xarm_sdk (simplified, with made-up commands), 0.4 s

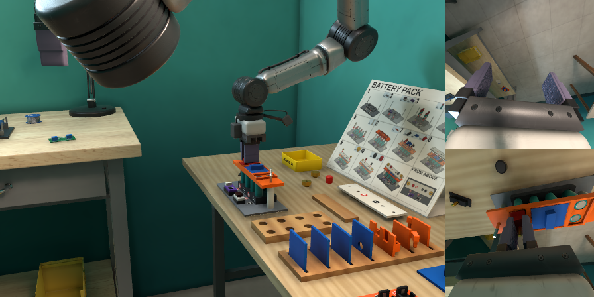R 255 -308 97, 0 0 -100, -51 86 0, 13. L 442 193 394, 0 0 -100, 0 100 0, 94. Base. Camera 56 836 439, 22 -94 -26, -97 -23 -1
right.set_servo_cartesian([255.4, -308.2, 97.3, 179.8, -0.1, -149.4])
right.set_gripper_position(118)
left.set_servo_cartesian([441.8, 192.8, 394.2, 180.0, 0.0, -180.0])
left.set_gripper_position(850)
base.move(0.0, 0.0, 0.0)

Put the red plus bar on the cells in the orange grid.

right.set_servo_cartesian([255.5, -308.1, 94.5, 179.9, -0.1, -149.3])
right.set_gripper_position(55)
